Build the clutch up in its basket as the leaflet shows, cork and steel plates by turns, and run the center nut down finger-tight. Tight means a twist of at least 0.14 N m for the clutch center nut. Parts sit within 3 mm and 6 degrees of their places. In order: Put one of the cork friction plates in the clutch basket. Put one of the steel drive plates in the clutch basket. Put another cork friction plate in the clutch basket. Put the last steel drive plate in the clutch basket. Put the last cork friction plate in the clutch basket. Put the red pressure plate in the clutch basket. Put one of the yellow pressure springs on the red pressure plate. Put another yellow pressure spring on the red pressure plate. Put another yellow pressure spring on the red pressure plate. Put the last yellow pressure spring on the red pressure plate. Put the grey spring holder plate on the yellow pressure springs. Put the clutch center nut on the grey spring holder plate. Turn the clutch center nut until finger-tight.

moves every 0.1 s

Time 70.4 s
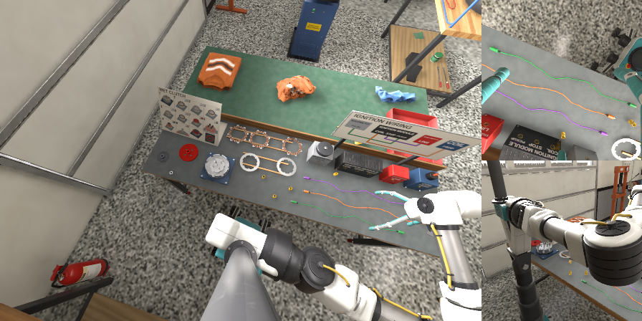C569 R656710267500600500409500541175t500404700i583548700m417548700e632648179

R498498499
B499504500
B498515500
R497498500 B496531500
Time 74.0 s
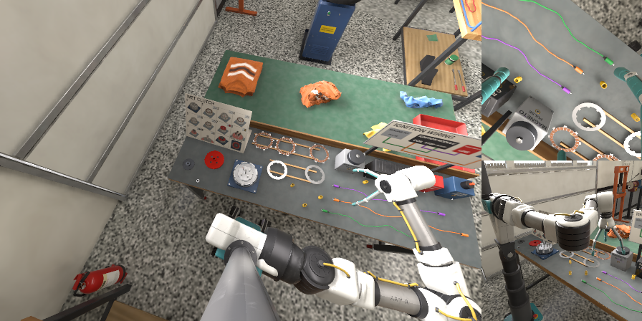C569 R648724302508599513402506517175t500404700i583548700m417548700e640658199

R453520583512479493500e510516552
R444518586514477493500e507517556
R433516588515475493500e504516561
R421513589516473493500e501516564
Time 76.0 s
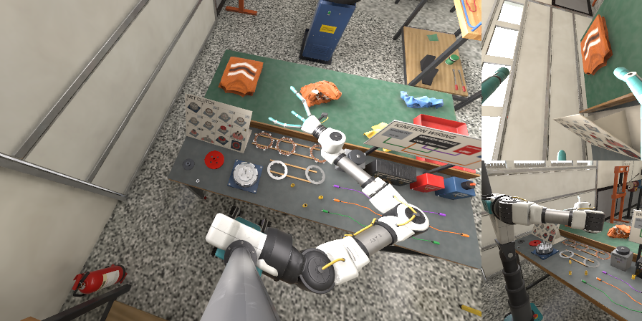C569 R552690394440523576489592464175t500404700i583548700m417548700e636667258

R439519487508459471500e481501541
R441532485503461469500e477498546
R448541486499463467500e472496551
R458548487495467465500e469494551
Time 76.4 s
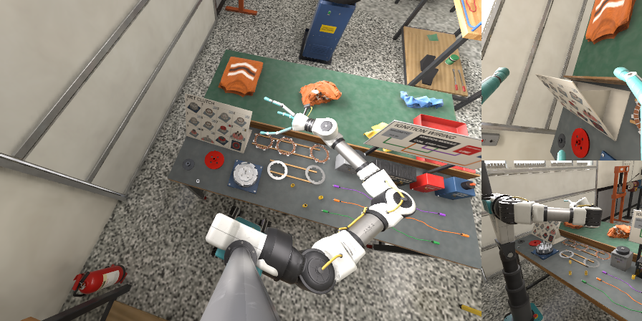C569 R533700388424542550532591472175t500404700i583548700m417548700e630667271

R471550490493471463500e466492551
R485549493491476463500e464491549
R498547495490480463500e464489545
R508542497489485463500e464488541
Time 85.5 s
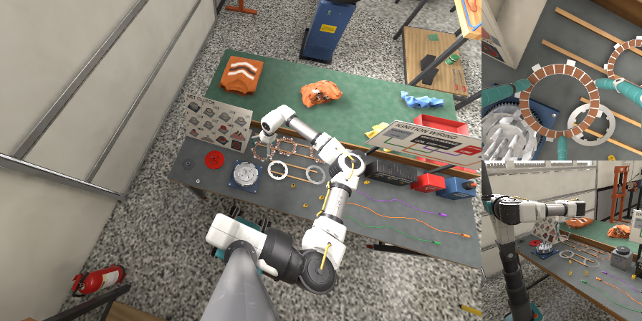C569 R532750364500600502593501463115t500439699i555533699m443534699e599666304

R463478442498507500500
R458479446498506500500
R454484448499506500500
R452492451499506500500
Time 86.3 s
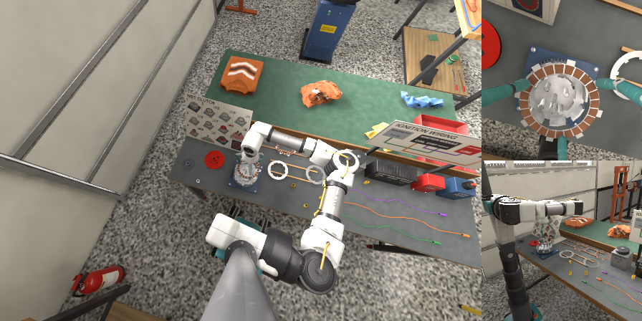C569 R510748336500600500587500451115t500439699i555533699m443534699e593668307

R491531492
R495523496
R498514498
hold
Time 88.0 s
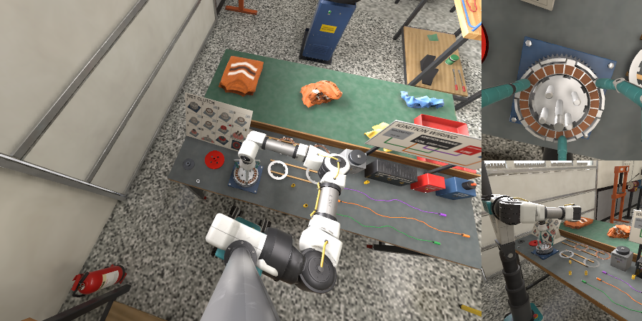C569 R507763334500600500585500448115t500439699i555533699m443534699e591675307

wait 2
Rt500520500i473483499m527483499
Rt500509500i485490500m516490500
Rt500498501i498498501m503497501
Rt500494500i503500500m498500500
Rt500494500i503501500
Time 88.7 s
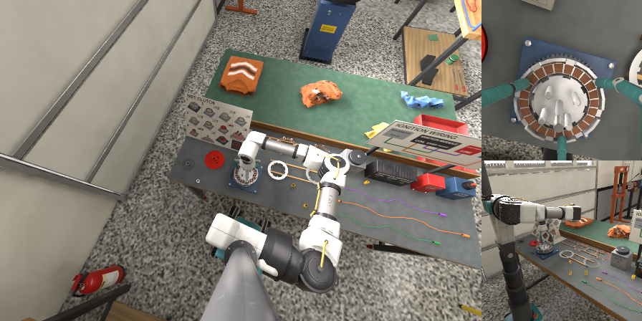C569 R507763334500600500585500448116t500437700i556533700m443533700e590675307

R498500500t500495500i503501500
Rt500495500
Rt500494500
R498500500
Rt500493500
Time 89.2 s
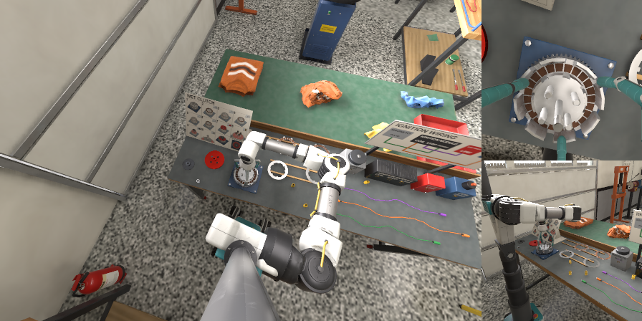C569 R507763334500600500585500448119t500436700i559534700m442533699e590675307

Rt500492499m498501500
Rt500492499
Rt500491499m498502500
Rt500491499
Rt500490499
hold
Rt500489499m498503500
R499498501m497503500
R502493501t500488499
R510490503500501500500
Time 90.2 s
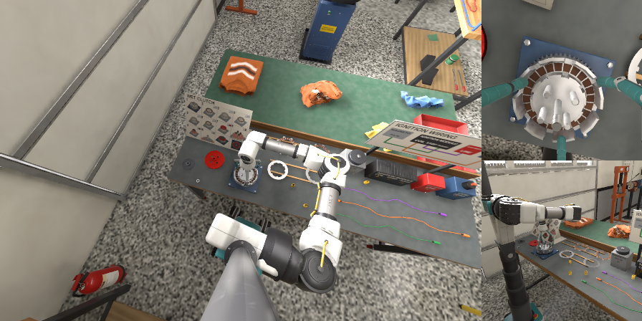C569 R508762334500600500585500448121t500434700i559534700m442533700e590675308

R521487505500502500500t500489498m497503500
R536489507500503500500t500502500m501500500
R551490509500503500500t500508501m502499500
R562493511500503500500t500508501m502498500
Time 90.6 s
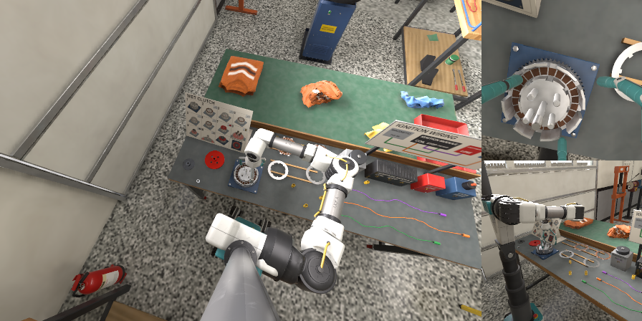C569 R517759336500600500584500446126t500428699i559534700m441535700e599673303

R570496512500503500500
R573499513500503500500t500502500
R573502513500504500500
R568505512
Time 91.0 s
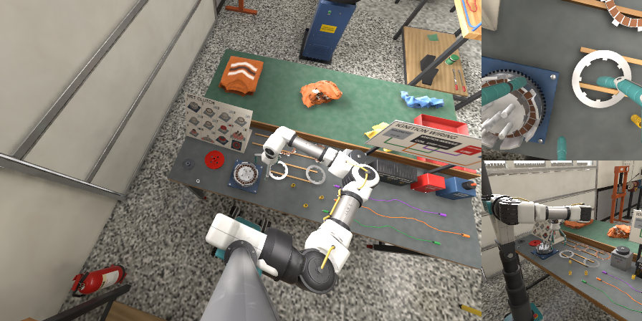C569 R538758340500600500582500443123t500432699i559534700m441534700e612670293

R559509511500504499500
R546513508
R531515505
R518514503
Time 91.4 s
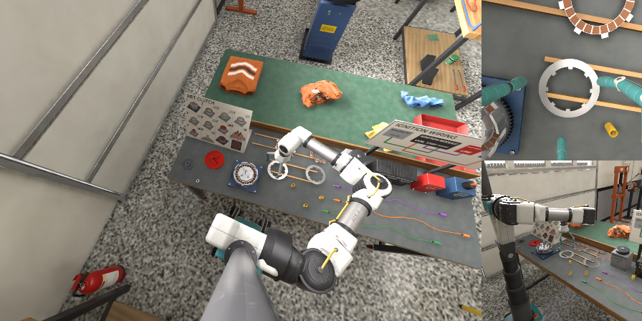C569 R554762343500600500580500441123t500433700i559534700m441534700e619671286

R508509501
hold
hold
hold
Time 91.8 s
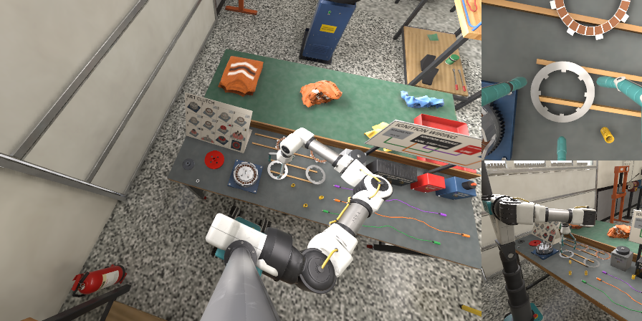C569 R556764343500600500580500440123t500433700i559534700m441534700e620672285

hold
R499504499t500501500i499500500
R500509499t500509500i490494500m510494500
R501516498t500502500i499499500m502499500
R501521498t500507500i492496500m508495500
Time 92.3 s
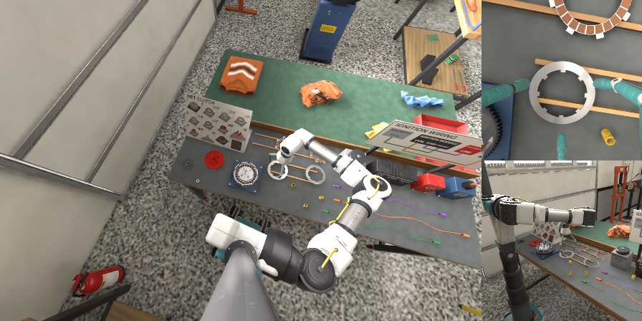C569 R557767343500600500580500440110t500438700i553530700m447531700e620673285

R500524498t500497500i503502500m497502500
R499523498500500500500t500498500m498501500
R499518499
R499513499
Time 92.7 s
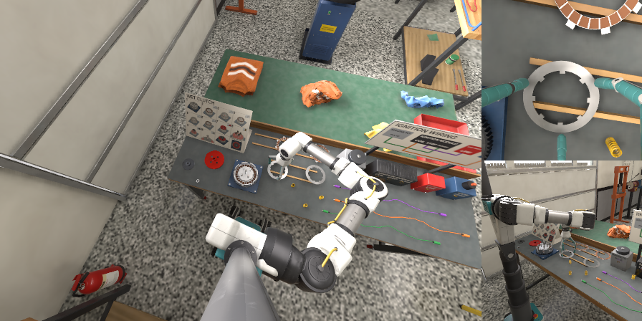C569 R557774343500600500580500440115t500436700i555532700m445532700e619677284

R499509500
R499508499
R499506499500500500500
hold
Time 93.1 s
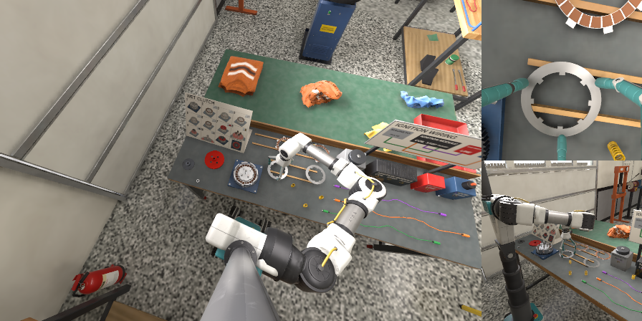C569 R557776343500600500580500440116t500436699i556532700m445532699e619678285

Rm499500500
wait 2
R499505499t500505500i496497500m505496501
hold
Rt500505500i496497500m506496501
Rt500506500i495497500
hold
Rt500506501m501499501
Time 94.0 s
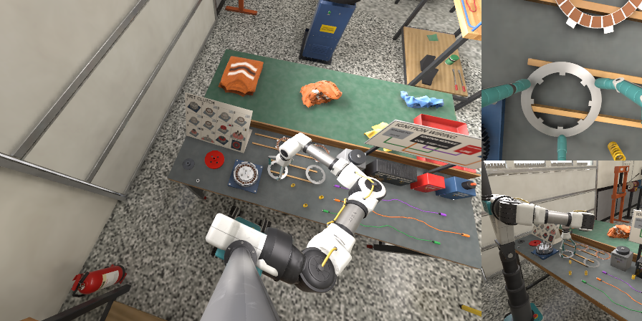C569 R557776343500600500580500440112t500439699i554532699m445533699e619678285

Rt500501501i495497501
Ri494496501
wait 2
Rt500500499
Rt500500499
hold
Rt500502501i499499501
Rt500513500i485491500m516491500
Rt500525499i471483498m530483499
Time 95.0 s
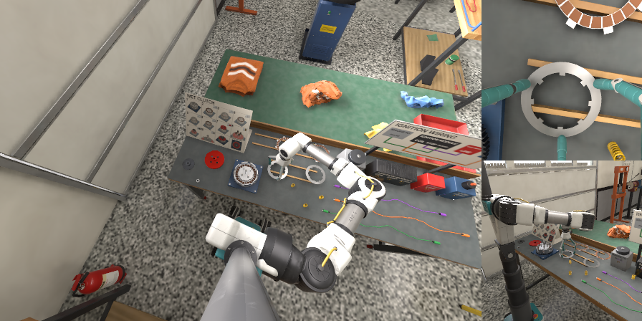C569 R557776344500600500580500440111t500439699i553531699m445532699e619678285

Rt500533496i460476494m540476495
Rt500533497
hold
hold
R500499498t500530497i463478495m536478496
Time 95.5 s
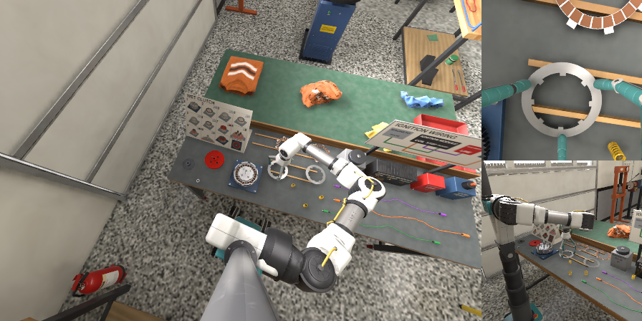C569 R557776344500600500580500440110t500440699i553531699m446532699e619678285

R500492498t500528498i465479496m534479497
R499483498t500527498i467480496m532480497
R496471499t500525499i468480497m531481498
R490459498500501500500i469481497m530482498e504479502
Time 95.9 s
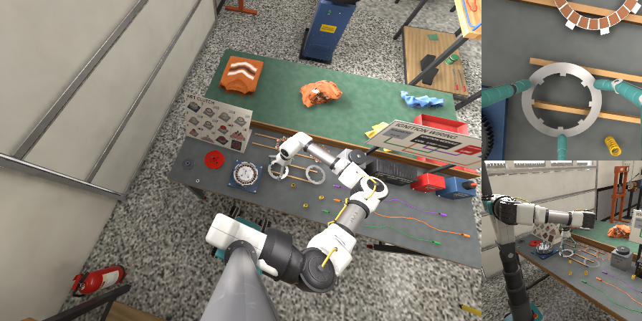C569 R557771343500600500580500440110t500440699i552532699m446532699e619676284

R483451497500502500500t500524499i470481497e502475505
R472447494500503500500m529482498
R462446492500503500500
R450450489500504500500
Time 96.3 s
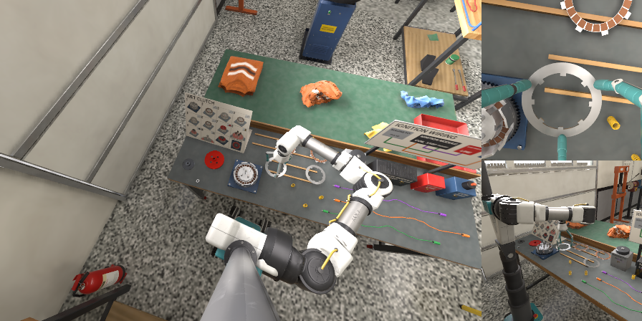C569 R551758342500600500579500438110t500441699i552532699m446532699e618669287

R442457488
R436465487500504500500i471482497
R432473486
R429480485500504500500
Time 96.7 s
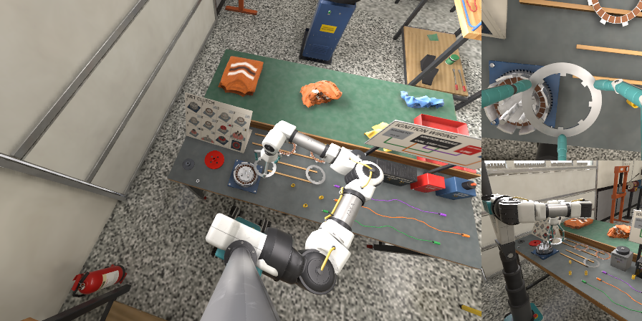C569 R530746338500600500576500435110t500441699i552532699m446532699e610665296

R429490485t500523499m528483498
R435505486499504500500
R444520488499504501500
R459531491500504501500
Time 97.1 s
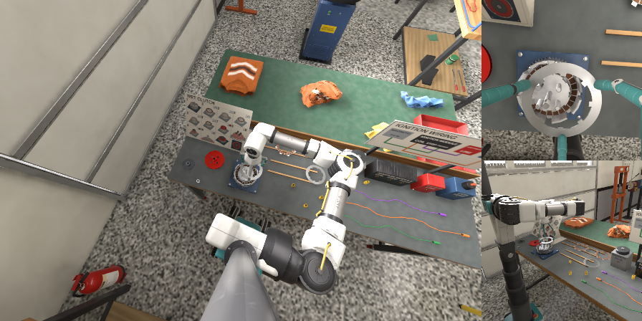C569 R512747334500600500573500432110t500441699i552532699m446532699e597666305

R473535493500503501500
R486531496
R492523498
R497514499
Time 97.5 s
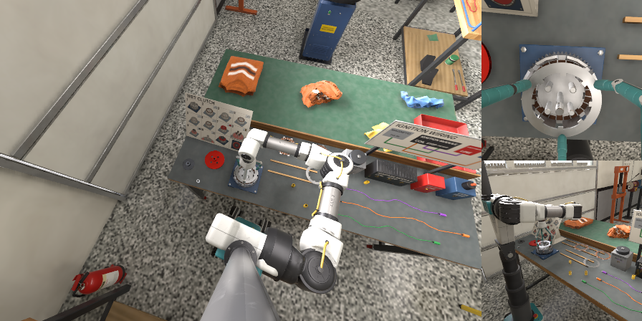C569 R507757332499600500572500431110t500441699i552532699m446532699e592672307

R498506499
hold
hold
hold
R498501501500501499500
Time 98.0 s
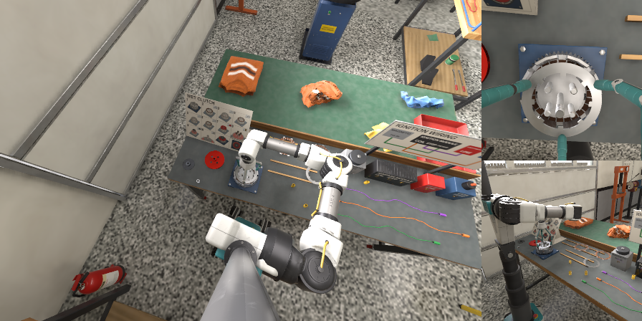C569 R507758332499600500572500431110t500441699i552532699m446532699e592673307

R497502502
R496505502
R497506501500500499500
R498509500
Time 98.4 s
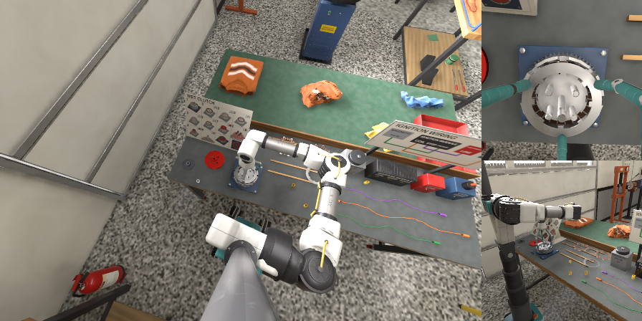C569 R507759333500600500571500430110t500441699i552532699m446532699e591674307

R498510500
R498510500
R498508500
hold
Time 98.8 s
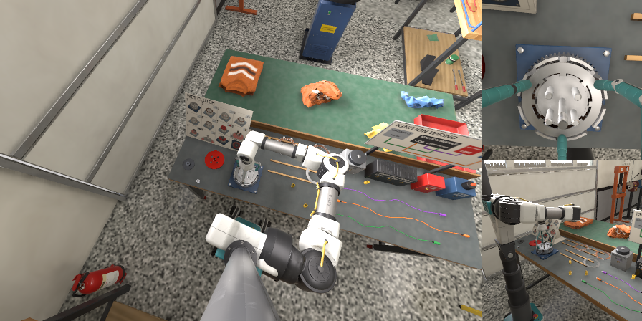C569 R506763333500600500572499430110t500441699i552532699m446532699e590676307

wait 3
R499499499t500522499i472482498
Rt500516500i479486499m521487500
Rt500504501i493494501m508494501
Rt500496500i503500500m499500500
Rt500495500i504501500m498501500
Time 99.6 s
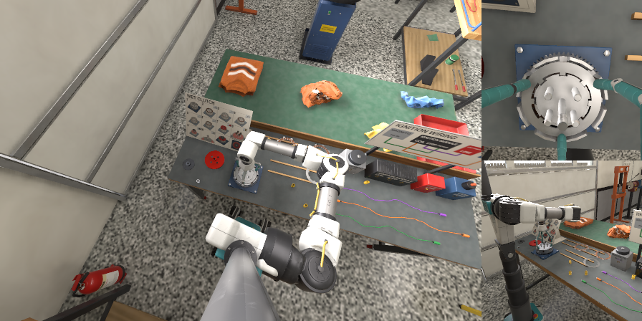C569 R506763333500600500572500430110t500439699i553531700m446531700e590676307

Rt500494500i504502500m497501500
Rm498501500
Rt500494500
Rt500494500i503502500
Rt500493500i504502500
Ri504503500
Rt500492500i505503500
Rt500492499
Rt500491499i505504499
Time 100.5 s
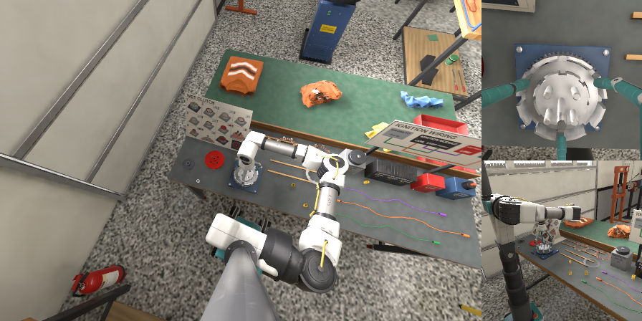C569 R506763333500600500572499430114t500438700i555531699m444532700e590676308

hold
Rt500490499i506505499
hold
Rt500488499i508506500m499501500
R499495501t500486498i509507499m498501500
R500489502t500485498i510507499
R505481507500498500500t500485498i510507499
R513476511500495500500t500497500i504503500
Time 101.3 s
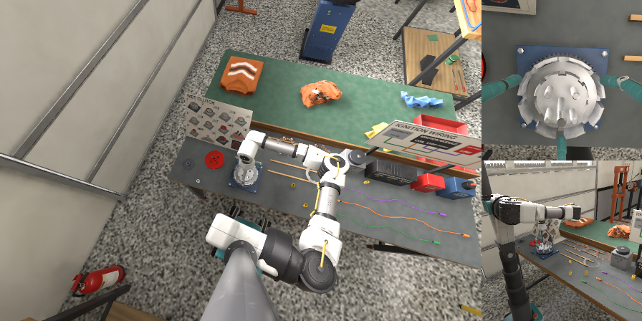C569 R507760334500600500572500430132t500423698i564537699m442533700e590675308

R525476519500491500500t500507501i496497500
R536480527500488500500t500509502i494496501
R545488535500487500500t500506501
R551496540500486500500
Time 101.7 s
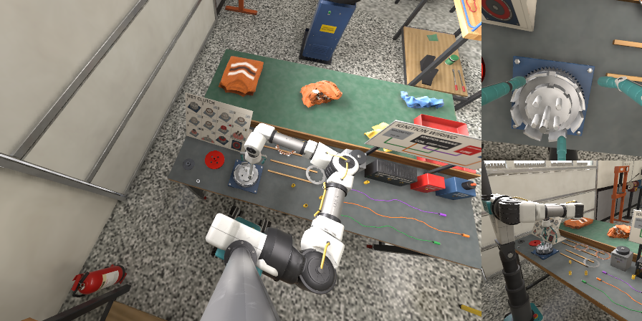C569 R516754341500600500579500438123t500432700i559534700m442533700e597670305

R553503541500486500500
R555507542501485500500
R555509542501485500500
R555510542501485500500
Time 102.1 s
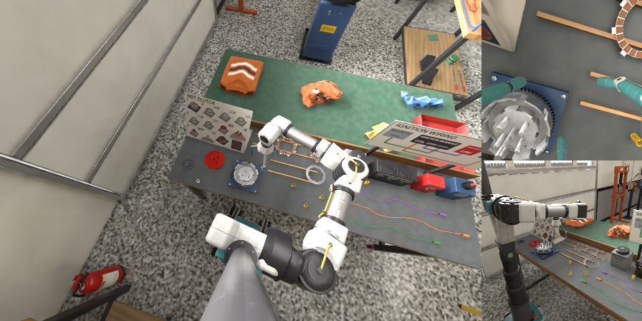C569 R533756353500600500587500451122t500432700i558534700m442533700e603669301

R555510542501485500500
R555510542501485500500
R555511542500485499500
R555511542500485499500
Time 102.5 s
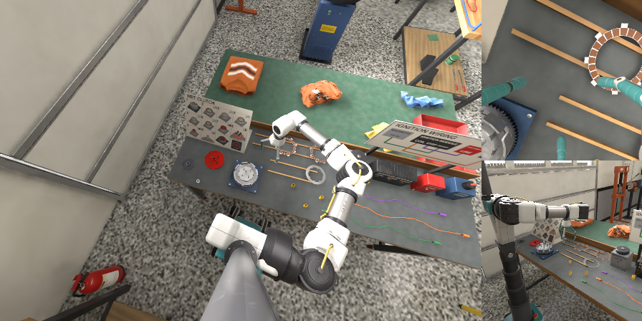C569 R550759366500600500594500465122t500432700i558534700m442533700e605670299

R554510542501485499500
R552510541501486500500
R547508536501488500500
R541507531501490500500
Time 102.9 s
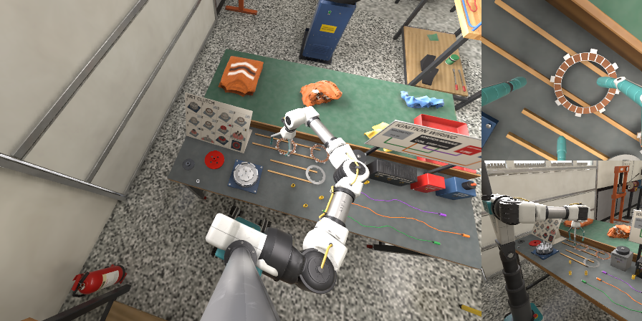C569 R566763379500600499598500479122t500432700i558534700m442533700e603672300

R532505524
R523504518501496499500
R514502511
hold
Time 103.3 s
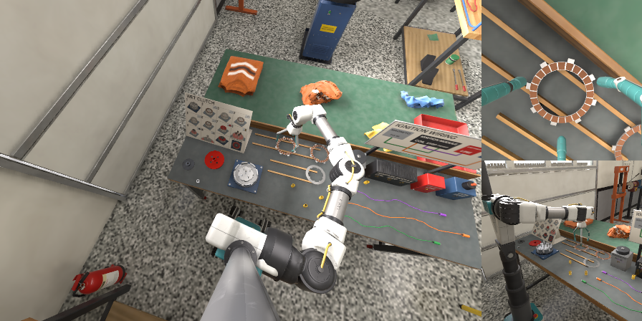C569 R575764386500600500599500485122t500432700i558534700m442533700e600673302

hold
hold
hold
R499503498m501500500
R499508497t500505500i494496500m507496500
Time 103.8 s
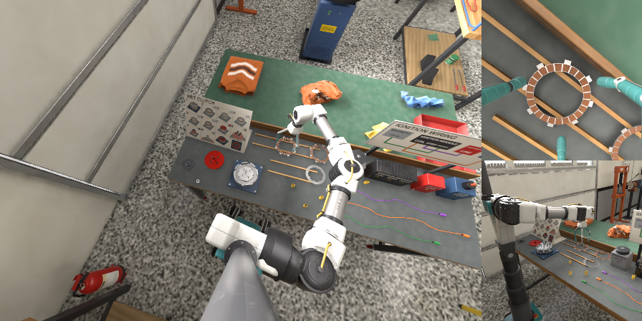C569 R575765386500600500599500486122t500432700i558534700m442533700e600673302

R498515496t500501500i499499500m500500499
R498520496i501500500m498501500
R498522497
R499521498
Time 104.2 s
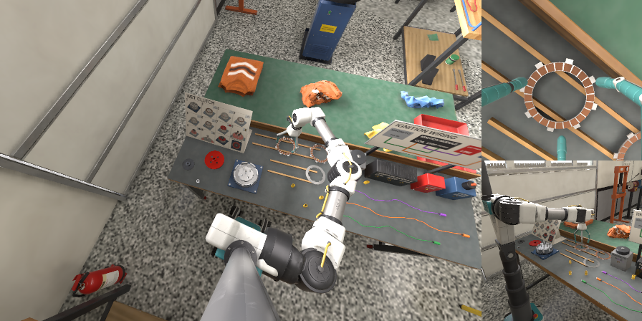C569 R575770385500600500599500486120t500433700i558533700m442533699e599676302

R499517499
R499513499
R498508499
R499506499
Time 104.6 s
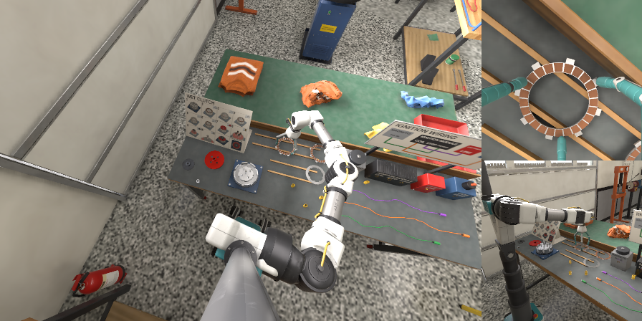C569 R575775385500600500599500486121t500433700i558533700m442534700e598678302

hold
R499503499
hold
Rm501500500
hold
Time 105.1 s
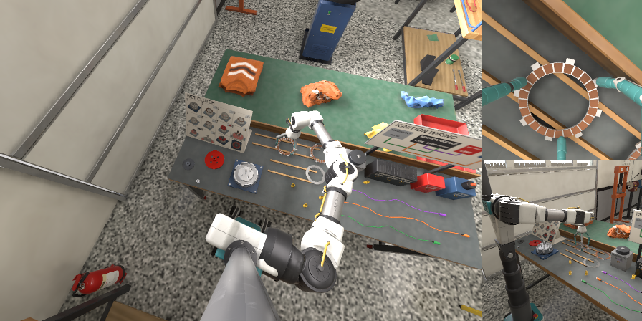C569 R576776386500600501599500485121t500433700i558533700m442534699e598679302

hold
Rt500505500i496498500m505497500
hold
Ri496498500
Rt500505500i495497500m506497500
Rt500505500
Rt500501500i499499500m502499501
Rt500511500i485492501m515491501
Rt500523499i471483499m530483499
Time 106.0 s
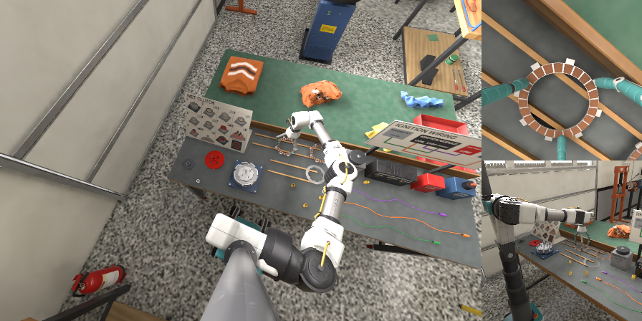C569 R576776386500600500599500485116t500436699i556532699m444532699e598679302

Rt500533497i459477495m541476495
hold
hold
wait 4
R499497498t500529498i463478496m538477496
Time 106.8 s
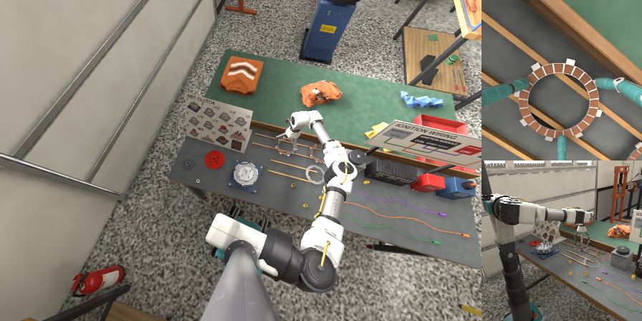C569 R576776386501600500599500485115t500437699i556533699m444533699e598679302

R499491498t500527499i465479497m536479497
R497481497t500526499i466480497m534480497
R493470495t500525499i468481498m533480498
R484461489500498500500t500524499m532481498
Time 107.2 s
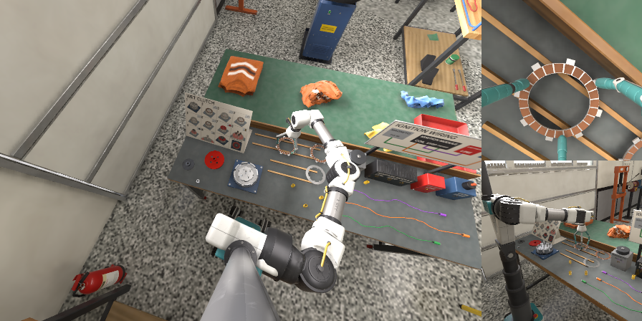C569 R575772385500600500599500486115t500437699i556533699m444533699e599677301

R475457481500495500500i469482498m531481498
R463457472500493500500t500523499
R454460465500492500500
R446466459499492500500
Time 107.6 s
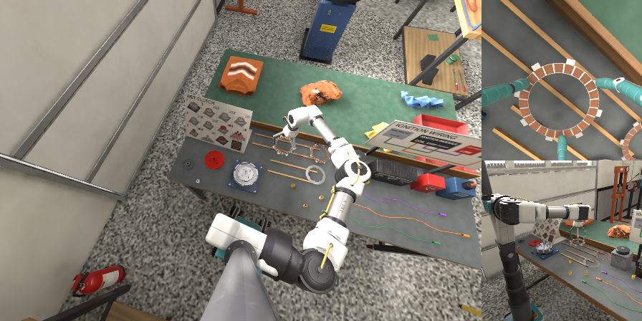C569 R566760378500600501600500491115t500438699i556533699m444533699e605670299

R442471456499492500500i470482498m530482498e507485497
R439475454499492501500e502486501
R439477453499492501500
R438479453499492501500
